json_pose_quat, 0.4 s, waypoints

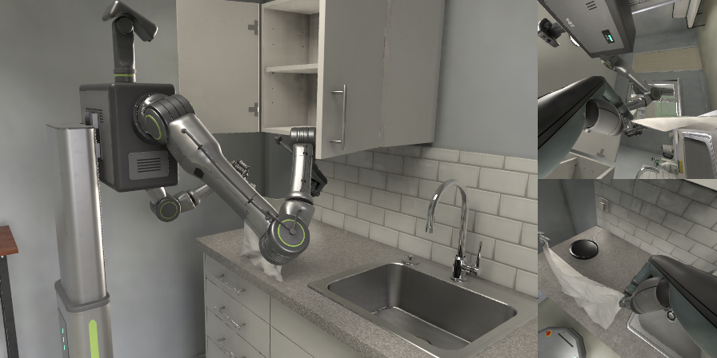R 504 -278 1190, -18 30 -94, 97 23 -11, 0, tips 18 48 149, 20 63 150, 7 54 75, -12 51 67, -26 50 61. L 501 -1 1185, 14 -95 -27, 82 27 -50, 0, tips 12 -48 148, 20 -62 149, 8 -53 75, -12 -51 67, -26 -49 60. Camera -366 -1329 1530, 57 80 -20, 81 -58 0
{"right": {"position": [0.504, -0.278, 1.190], "rotation": [0.169, -0.619, -0.765, -0.062], "gripper": 0.000, "thumb": [0.018, 0.048, 0.149], "index": [0.020, 0.063, 0.150], "middle": [0.007, 0.054, 0.075], "ring": [-0.012, 0.051, 0.067], "little": [-0.026, 0.050, 0.061]}, "left": {"position": [0.501, -0.001, 1.185], "rotation": [0.333, 0.335, 0.724, -0.503], "gripper": 0.000, "thumb": [0.012, -0.048, 0.148], "index": [0.020, -0.062, 0.149], "middle": [0.008, -0.053, 0.075], "ring": [-0.012, -0.051, 0.067], "little": [-0.026, -0.049, 0.060]}}

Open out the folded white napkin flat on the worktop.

{"right": {"position": [0.575, -0.283, 1.111], "rotation": [0.163, -0.667, -0.727, 0.004], "thumb": [0.018, 0.059, 0.146], "index": [0.022, 0.052, 0.147], "middle": [0.007, 0.053, 0.077], "ring": [-0.012, 0.050, 0.069], "little": [-0.026, 0.049, 0.062]}, "left": {"position": [0.571, -0.005, 1.106], "rotation": [0.357, 0.295, 0.759, -0.459], "thumb": [0.018, -0.058, 0.146], "index": [0.021, -0.054, 0.147], "middle": [0.008, -0.053, 0.077], "ring": [-0.012, -0.051, 0.068], "little": [-0.025, -0.049, 0.063]}}
